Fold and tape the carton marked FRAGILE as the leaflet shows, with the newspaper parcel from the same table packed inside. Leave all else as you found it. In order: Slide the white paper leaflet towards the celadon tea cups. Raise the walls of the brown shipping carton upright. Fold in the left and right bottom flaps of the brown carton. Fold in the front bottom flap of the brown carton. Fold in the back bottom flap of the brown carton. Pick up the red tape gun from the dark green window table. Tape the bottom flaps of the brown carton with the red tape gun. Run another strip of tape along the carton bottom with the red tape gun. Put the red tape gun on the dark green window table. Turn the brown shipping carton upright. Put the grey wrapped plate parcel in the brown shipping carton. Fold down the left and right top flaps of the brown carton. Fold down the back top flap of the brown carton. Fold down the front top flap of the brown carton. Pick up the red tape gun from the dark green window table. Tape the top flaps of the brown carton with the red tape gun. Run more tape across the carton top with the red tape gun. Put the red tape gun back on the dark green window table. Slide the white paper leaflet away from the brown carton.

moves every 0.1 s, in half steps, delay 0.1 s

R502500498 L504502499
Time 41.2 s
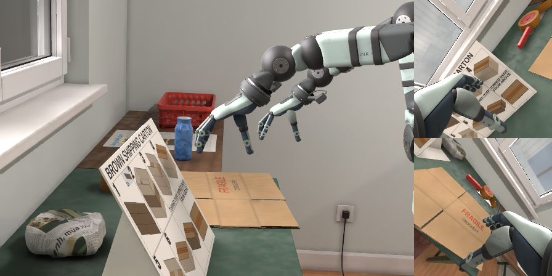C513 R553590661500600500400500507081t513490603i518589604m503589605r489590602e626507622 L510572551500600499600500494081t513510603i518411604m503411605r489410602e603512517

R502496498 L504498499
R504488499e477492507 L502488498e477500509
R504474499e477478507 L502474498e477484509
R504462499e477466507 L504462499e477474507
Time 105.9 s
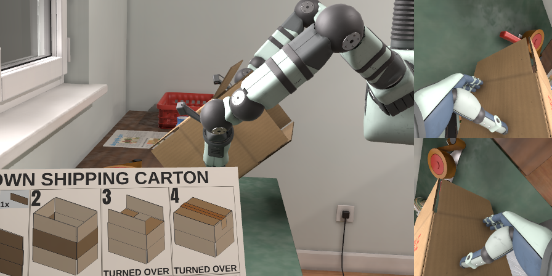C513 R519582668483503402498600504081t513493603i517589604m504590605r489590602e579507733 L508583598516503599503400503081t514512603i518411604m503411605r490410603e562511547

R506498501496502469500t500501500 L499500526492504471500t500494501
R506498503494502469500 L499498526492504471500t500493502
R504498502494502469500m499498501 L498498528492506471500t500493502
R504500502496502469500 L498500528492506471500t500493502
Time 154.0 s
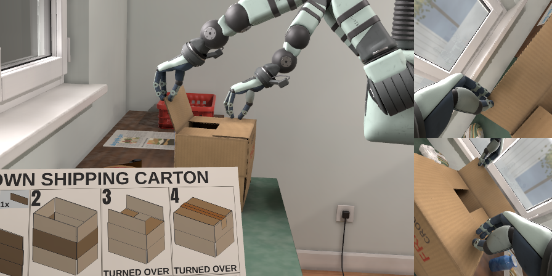C513 R523578676482598499402482496010t512529604i517551606m504551605r490552602e586493724 L475559635487599503596514476003t513471605i518455606m503456606r490456602e569484616

Lt507459472i498523485m501509493r501506497
Lm501510494
Rt501492502 L508498501t506462474i497524486m500512493r501507497
L524496499499500504500
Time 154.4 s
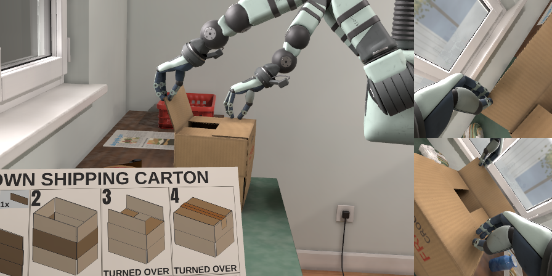C513 R523578676482598499402482496009t512529604i517551606m504551605r490552602e586493724 L475560635487599503596513476000t514466603i518456605m506456605r490456602e570484616

L539496497501498506500t505464475r501507496
L547498494501498506500
L547502494501500506500
L545508494501500504500
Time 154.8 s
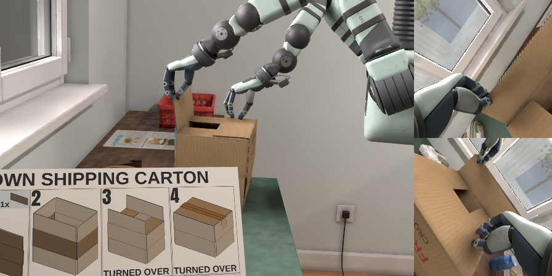C513 R523578676482598499402482496011t513527605i517551606m504551605r490552602e586493724 L483559633483598504596518477000t513466603i517456605m505456604r490457601e578480616

Rt500495501 L545512496501500504500i498525485r501505498
Rt500496501 L545518496501500504500e514488486
L545524498501500504500e507490479
Rt499497501 L543532497502500502500e502494486
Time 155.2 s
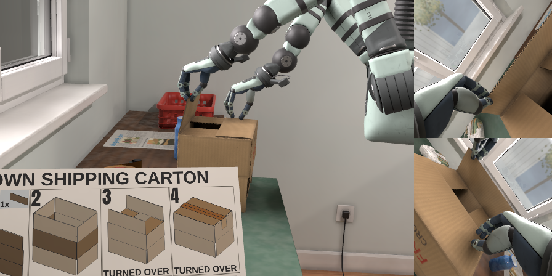C513 R523578676482598499402482496012t514526605i517551606m504551605r490552602e586493724 L492560632478597505594523477000t514467603i518457605m505457604r490459601e583477614

L534534498500500502500t505462474i498523486r500502499e497500496
L520526501
Rt499497501
hold
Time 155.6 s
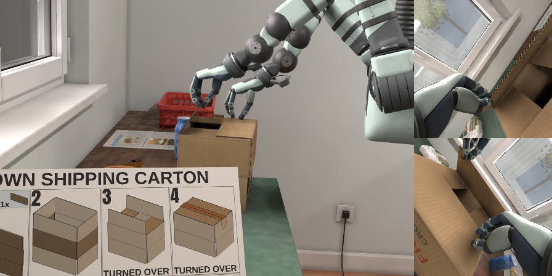C513 R523578676482598499402482496011t513527605i517551606m504551605r490552602e586493724 L497562632474596506594527477000t514468604i517458604m505457603r490460600e585476615

Lt506460472i498521487m499510495r500500501
Rt499498500 L512520504t503473486i499513493m499507497
L534532504499498494500t500495499i500502499m500501500r500500499e492498483
L548542506499496492500t500501500i500499500m501500500r500500499e492498485
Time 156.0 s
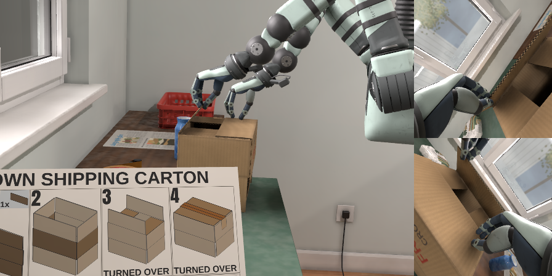C513 R523578676482598499402482496012t513527605i517551606m504551605r490552602e586493724 L500565631475597506594526478001t513470605i517457604m504456604r490460601e585476614

L546550506498498486500m501500500r500499499e485504492
Rt499499500 L534550504495500479500i500501500r500499500
L524546503493500473500
Rt499500500 L514538504493500473500t500502500i500499499m500499499r500497500
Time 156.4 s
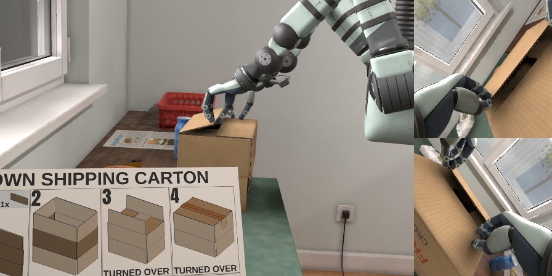C513 R523578676482598499402482496011t513527604i517551606m504551605r490552602e586493724 L507574631487599502597513478003t514470604i518453606m506455604r490459600e583477614

L508532503495500475500t500506500i500495499m500493500r500491501
L502524500496500481500t500503500i500497499m500495501r500493501
L500516498t500504500i500494499m499493501r500491502
L501510494t499506500i500490499m499492501r499491501
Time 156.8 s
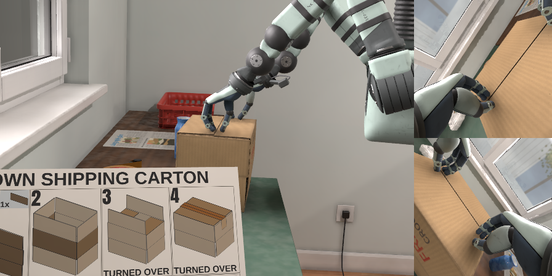C513 R523579676482598499402482496008t513530604i517551606m504551605r490552602e586493724 L508578631499600500598501478011t514473604i518450604m505450604r490451601e580478613

L501510492t499512501i499485500m499488501r499489501
Rt499496501 L499510494t498517500i499482500m499484501r500489500
Lt497522500i499482500m498480501r500488500
Lt497524499i500483499m498478500r500488500
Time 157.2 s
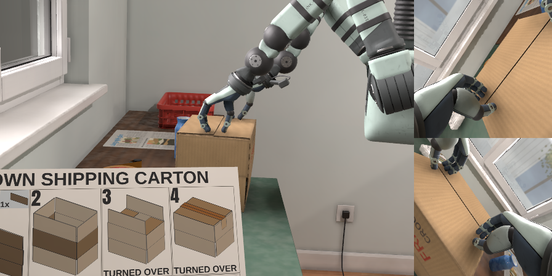C513 R523579676482598499402482496008t513530604i517551606m504551605r490552602e586493724 L507578630499600500598501478038t514484604i517431604m504436604r490437602e579478613

Rt499495502 Lt497521499i501494501m498481500
Lt498515498i501503501m499486499r500496500
R499506504500500498500t499490502i500503500m500503500r500503500 L502510500t500501500m500497501
R493496505501502492500t499485502i500506500m500506500r500506500 Lt502478501i500514501m501509501
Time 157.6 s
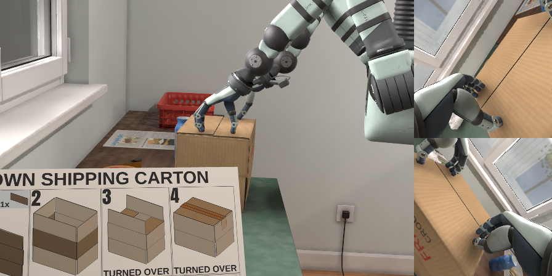C513 R523578676482598499402482496009t513530604i517551606m504551605r490552602e586493724 L507578630499600500598501478070t511503603i518424604m502419604r489429602e579478613

R487488504499504490500t499480501i500509500m500509500r500509500 Lt503459496i499522499m501517500
R484480502499504490500t499479499i500511500m500511500r500510500 Lt505447487i499528495m501519498
R482482502502506488500t501490499i500511500m500511500r500511500 Lt505456485i500522495m500514498
R481494504502506488500t501495499i500511500m500511500r500511500 Lt502485494i500507498m500506499
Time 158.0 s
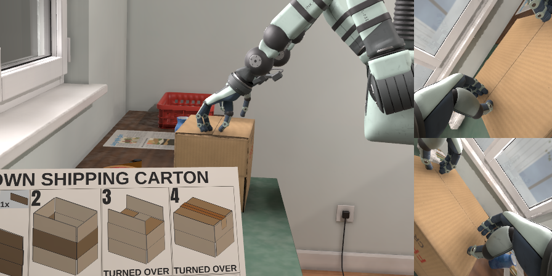C513 R519575677491600500400491499043t512508605i518563606m504563605r490564602e586492722 L507578630499600500598501478000t515456595i517450602m504438602r490429602e579478612

R479502503499506490500 Lt499511505i500495502m500499501
R477508507499508490500 Lt498519508i500491503m500495502
R479510507499506490500 Lt498525509i500488503m500493502
R488514502 Lt498524507i500487502m500493502
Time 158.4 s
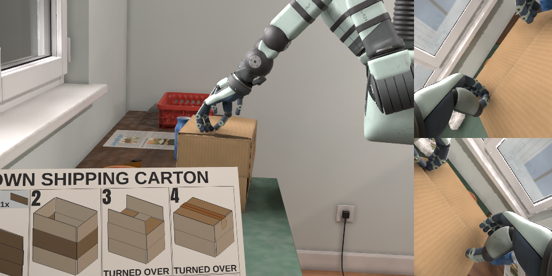C513 R515576677500600500400500504050t513507604i518570606m504571605r490571602e583494720 L507578630499600500598501478014t514467600i517445604m503437604r490429602e579478613

R498516502t500501500 Lt499518504i500489502m500495501
R502518500 Lt499513502i500490501m500496501
R502516500 L504506502t499511502
L504498502t499510501
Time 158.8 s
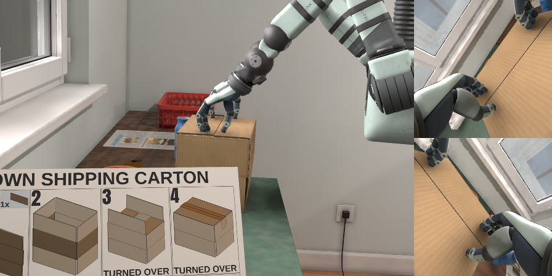C513 R514579677499600500400499504049t513508604i517570606m504570605r490571602e581495719 L507578630499600500598501478034t513480604i517435605m503432605r490429602e579478612

L504490502t500509501i500496500
L502484502t500505500i501500500m500502500r500503500
L504472497t500505500i500497500m500498500r500499500
L508448483t500504500m500498500r500499500
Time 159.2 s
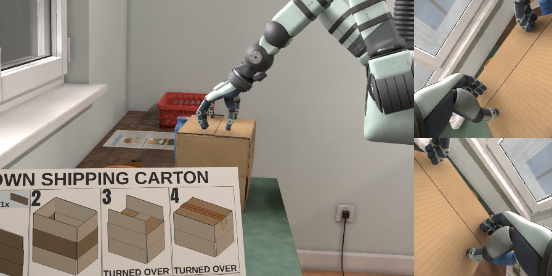C513 R514579677499600500400499504049t513508604i517570606m504570605r490571602e582495719 L508574629500600500598500478045t513489604i518432605m503432605r490430602e582476611

Rt500499500i501502499 L509436475
Rm499501500 L508452481
L505474491
Ri500500501 L502490500498502498500e480498435
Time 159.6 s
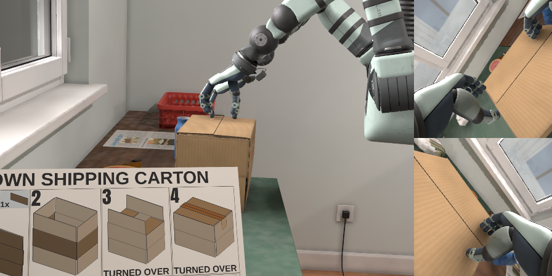C513 R514579677499600500400499504050t512508604i518571605m503570605r490571602e581495719 L509564625500600500598500478050t513492604i517429605m503429605r489429602e590473606

Rm500502501 L502492502e447510360
L503478492500500500500e439530329
Ri499499500 L504470486e465530381
L505474491e491516444
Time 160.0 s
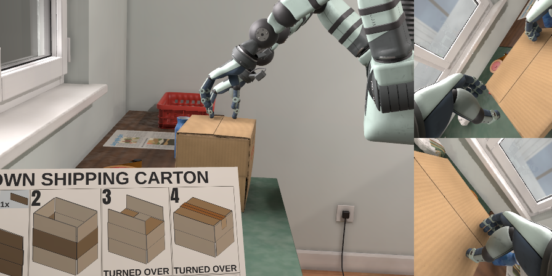C513 R514579677499600500400499504050t512508604i518571606m503571605r490571602e582495719 L509560623501600500597499477050t513492604i517429605m503429605r490429602e581476579

L504482501e501506476
L502492502
hold
R504510502t501499501m500501501
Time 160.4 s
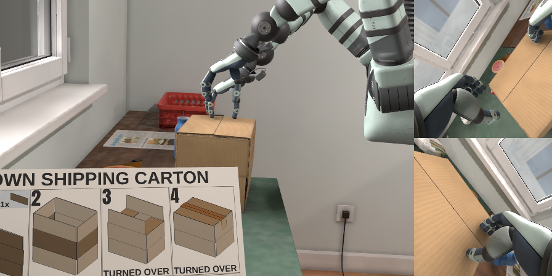C513 R514579677499600500400499504050t512508604i517571606m503571605r490571602e582495719 L510557623500600500597500478050t513492604i517429605m503429605r490429602e582477577

hold
hold
R506510503 B501501499
R510510501t501501500i500498500m500499500 B502501498
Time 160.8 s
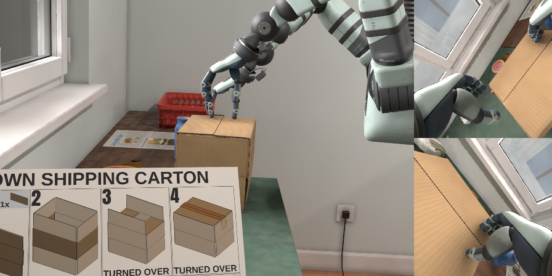C513 R514579677499600500400499504050t512508605i517571606m503571605r490571602e581495719 L510557623500600500597500477050t513492604i517429605m503429605r490429602e582477577

R512510500t501508499i500495499m500497499 B504502497
R514510500500498498500t501515498i500491499m500495499 B505503496
R514510498t501516497 B506504495
R515508496500498500500t500510499i500498500m500497500 B508504494
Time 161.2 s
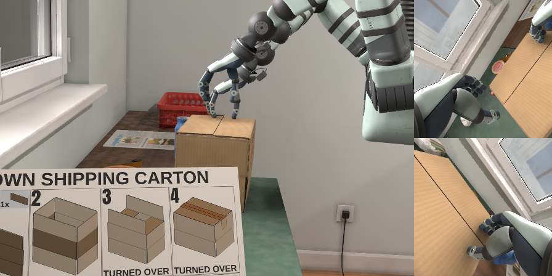C513 R514579677500600500400500505035t513518604i517563605m503569604r490571602e581495719 L507557624500600499597500476050t513492604i517429605m503429605r490429602e579477577

R517508494500496500500t500500501i500502500m500499500 B509505494
R519508494t500494501i500504501m500501501 B510506493
R523508493500496500500t500493501i500505501 B511506492
R525508491500496500500t500492501i500506501 B512506491
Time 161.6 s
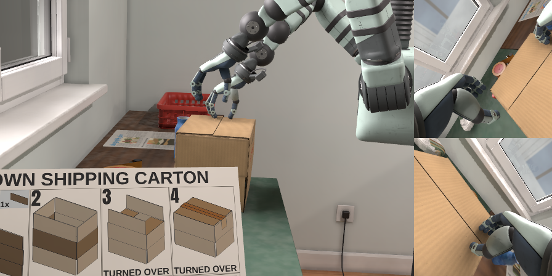C513 R514579677499600500400499504034t513519604i517564605m503568605r490571602e579494719 L502557625500600500597500474050t513492604i517429605m503429605r490429602e572477577

R527508493500496498500m500502500 B512507490
R529508494500496498500t500492500 B512507489
R529508492500496498500t500493500i500503500 B513508489
R531508492500494500500i500503500 B514508489
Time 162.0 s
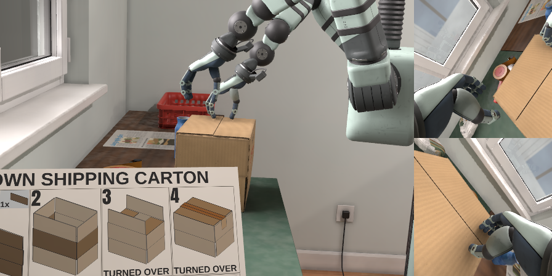C513 R514579677499600500400499505041t513515604i517567605m503569605r490571602e577492720 L496557628500600500596500471050t513492604i517429605m503429605r490429602e564477577

R531508492500494500500t500495500 B514508489
R532508490500494498500e499498496 B514508488
R532508490i501503500e497500494 B514508488
R530508490500496498500 B515508488
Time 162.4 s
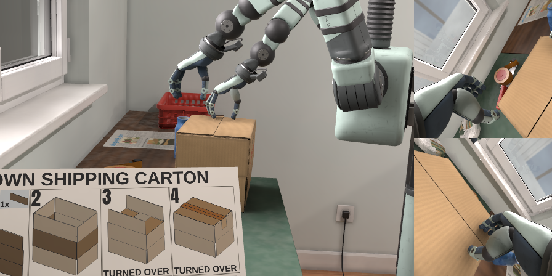C513 R514579677499600500400499505043t513513604i517567605m503570605r490571602e574491721 L489557631500600499595500468050t513492604i517429605m503429605r490429602e555477578

R530508490500494500500 B515508488
R527508491500494500500 B514508488
R527508491500494498500 B513508489
R527508491t500497501 B513508489
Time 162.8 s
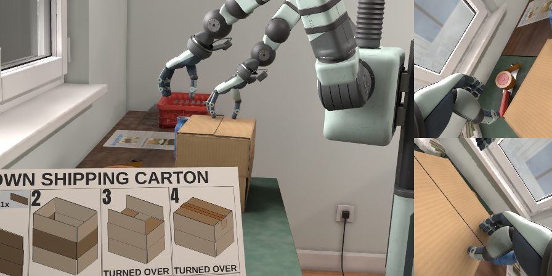C513 R515579677499600500400499504044t513512604i518568605m503570605r490571602e572490721 L481557634500600500593500464050t513492604i517429605m503429605r490429602e546477579

R527508491500496498500 B513507490
R525508493500494498500 B512507490
R523508495 B511507491
R521508495500496500500 B511506491
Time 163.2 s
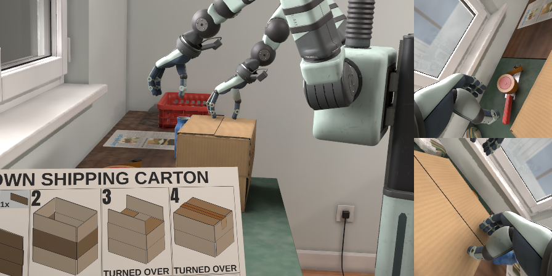C513 R515579677499600500400499505044t512512604i518568605m503570605r490571602e570488720 L475557637500600500592500461050t513492604i517429605m503429605r490429602e538477580

R521508495 B510505492
R519508496500496498500 B509505493
R517508496 B507505494
R514508498500498498500 B506504495
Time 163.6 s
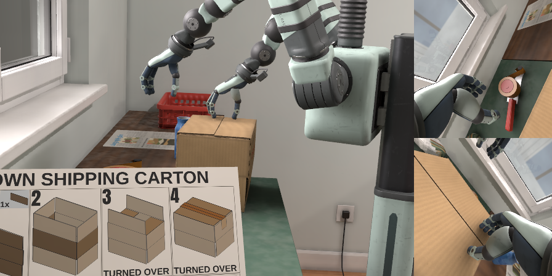C513 R515579677499600500400499505044t512512604i518568605m503569605r490571602e569487720 L471557640500600500591500459050t513492604i517429605m503429605r490429602e532477581

R512508498 B505503495
R510508499500498500500 B504502496
R506508501 B503501498
hold
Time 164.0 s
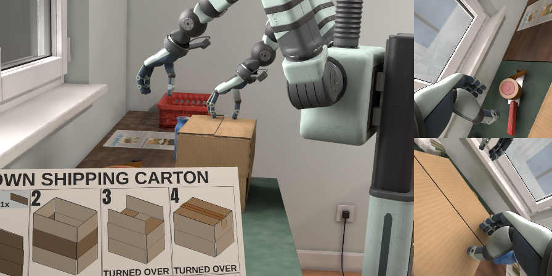C513 R515579677499600500400499505044t512512605i518568605m503569605r490571602e568486720 L469557641500600500591500458050t513492604i517429605m503429605r490429602e530477581

R504508502
hold
hold
hold
R500502502500500500500 L496508501501520508500
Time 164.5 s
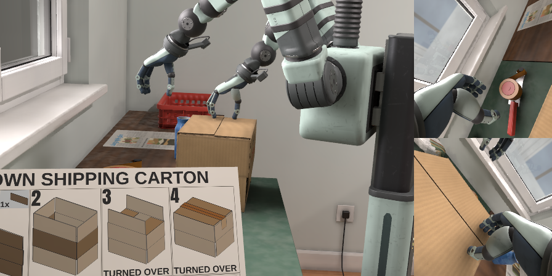C513 R515579677499600500400499505044t512512605i518569605m503570605r490571602e568486720 L469557641500600500591500458050t513492604i517429605m503429605r490429602e530477581

L494516499502540516500
R500504502 L494518497501546520500
L492518497501546520500
L490518499501548520500
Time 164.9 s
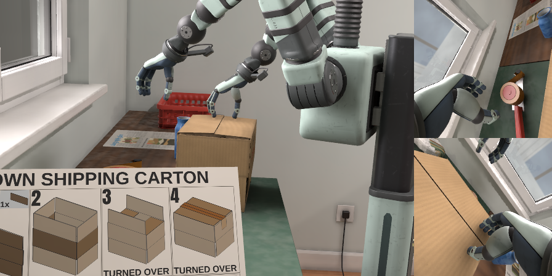C513 R515578677499600500400499505045t512512605i518569605m503570605r490571602e569486719 L468560641488599502575510435050t513492604i517429605m503429605r490429602e526482571

L490520499501548520500
L490520497503546521500
L490520497503546521500
L490520497501548520500
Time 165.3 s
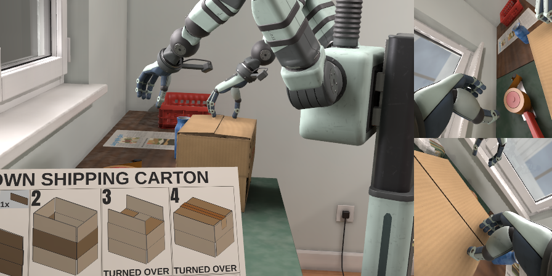C513 R515578677499600500400499505045t512511605i518569605m503569605r490571602e569486720 L466564640475596511546521414050t513492604i517429605m503429605r490429602e521491559

L490520497501548520500
L490518497501548520500
L490518497501546520500
L490518499501546520500
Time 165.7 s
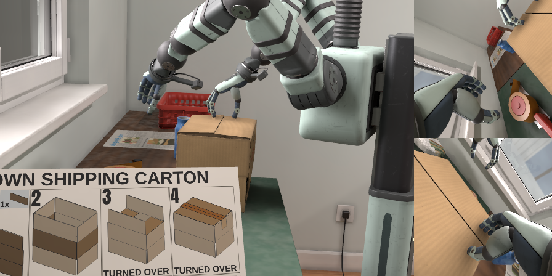C513 R515578677499600500400499505045t512511605i518569605m503569605r490571602e569486720 L464567639467591523509527404050t513492604i517429605m503429605r490429602e516500552

L490518499501548520500
L488518496501548520500
L489518495501546520500
L488520496501546520500
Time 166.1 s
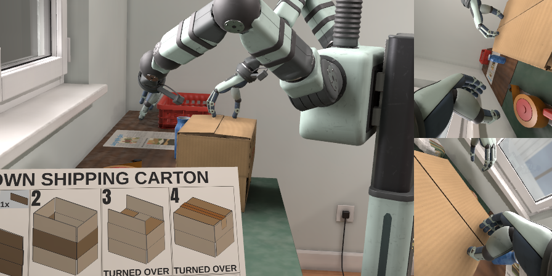C513 R515578677499600500400499505045t512511605i518569605m503569605r490571602e569486720 L462571638463585537470527408050t513492604i517429605m503429605r490429602e512505552

L488520498501548520500
L490520499501546520500
L490520497501546520500
L488520496502546518500
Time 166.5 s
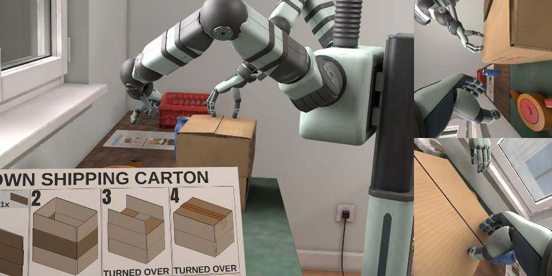C513 R515578677499600500400499505045t512511605i518569605m503569605r490571602e569486720 L461575638466579551437520425050t513492604i517429605m503429605r490429602e505509557

L486520496502546518500
L486520496503546521500
L486518496503546521500
L486518496501546520500
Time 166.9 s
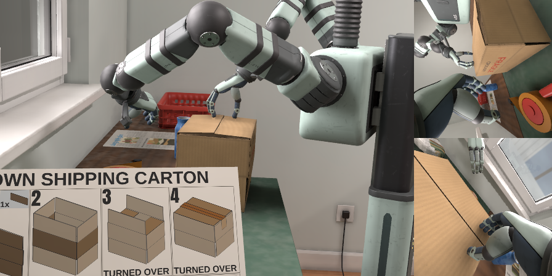C513 R515578677499600500400499505045t512511605i518569605m503569605r490571602e569486720 L459578636474573563412510453050t513492604i517429605m503429605r490429602e498513565

L488524498502544518500
L494552501500528512500
L500580502
L502594502
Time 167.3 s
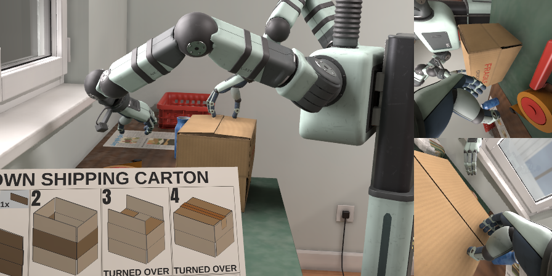C513 R515578677499600500400499505045t512511605i518569605m503569605r490571602e569486720 L457587635484570569403500478050t513492604i517429605m503429605r490429602e493520572

L502590498
L502558498
hold
hold
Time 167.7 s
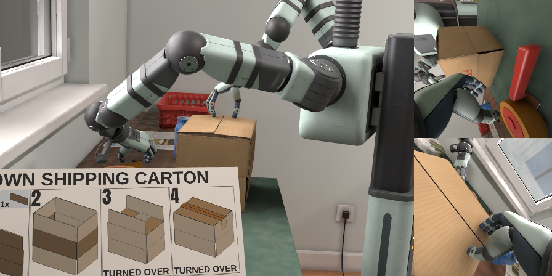C513 R514578677499600500400499505045t512511605i518568605m503569605r490571602e569486720 L458602635484570569403500477050t513492604i517429605m503429605r490429602e490527574

hold
hold
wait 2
L498500504
hold
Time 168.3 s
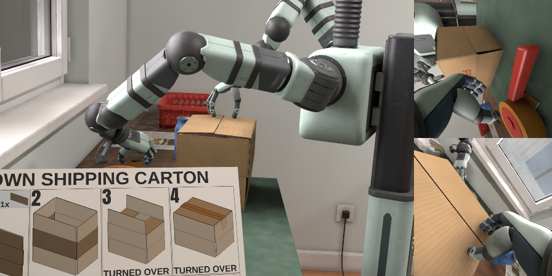C513 R514578677499600500400499505045t512511605i518569605m503569605r490571602e569486720 L458602635483570569403500477050t513492604i517429605m503429605r490429602e490527574

L500502502
hold
hold
L499522506
L497542508
